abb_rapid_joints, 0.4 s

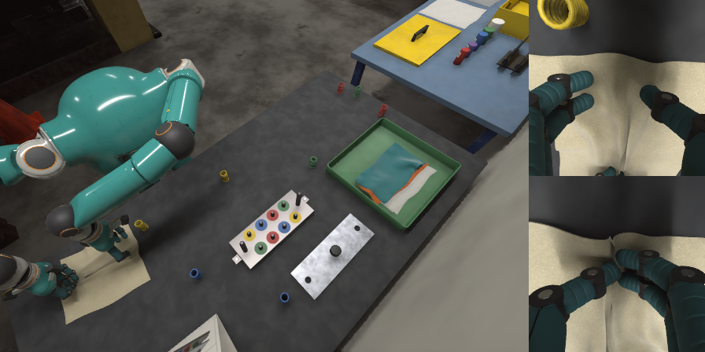R joints 71 120 -60 134 101 -65 -142, 330 -400 15, -2 0 -100, -100 4 2, 0, tips 0 -5 142, 12 7 144, -12 8 145. L joints 135 4 -86 75 -72 79 91, 342 -221 46, -4 1 -100, 99 -11 -4, 41, tips 0 30 146, 12 -29 146, -12 -29 147. Torso joints 379. Base. Camera 804 19 777, -43 29 -86, 64 77 -5
T_ROB_R: MoveAbsJ [71.2,120.5,-60.2,133.5,100.7,-64.7,-142.0], vmax, fine, tool0;
T_ROB_R: g_MoveTo 0.0;
T_ROB_R: Set_thumb [0.0,-5.5,141.8];
T_ROB_R: Set_index [11.5,6.8,144.3];
T_ROB_R: Set_middle [-11.5,8.0,144.6];
T_ROB_L: MoveAbsJ [134.7,4.2,-85.8,75.4,-72.0,79.2,90.8], vmax, fine, tool0;
T_ROB_L: g_MoveTo 41.3;
T_ROB_L: Set_thumb [0.0,29.7,145.5];
T_ROB_L: Set_index [11.5,-28.7,146.4];
T_ROB_L: Set_middle [-11.5,-28.7,146.5];
Set_torso [379.0];
Set_base [0.0,0.0,0.0];

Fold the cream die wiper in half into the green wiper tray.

T_ROB_R: MoveAbsJ [71.0,120.2,-60.4,133.4,100.4,-64.4,-141.9], vmax, fine, tool0;
T_ROB_R: Set_thumb [0.0,14.5,129.4];
T_ROB_R: Set_index [11.5,-10.2,136.0];
T_ROB_R: Set_middle [-11.5,-10.1,136.0];
T_ROB_L: MoveAbsJ [133.4,3.2,-86.9,74.5,-73.5,78.0,88.7], vmax, fine, tool0;
T_ROB_L: g_MoveTo 47.3;
T_ROB_L: Set_thumb [0.0,32.7,145.5];
T_ROB_L: Set_index [11.5,-31.6,146.4];
T_ROB_L: Set_middle [-11.5,-31.7,146.5];
Set_base [0.0,0.1,0.0];
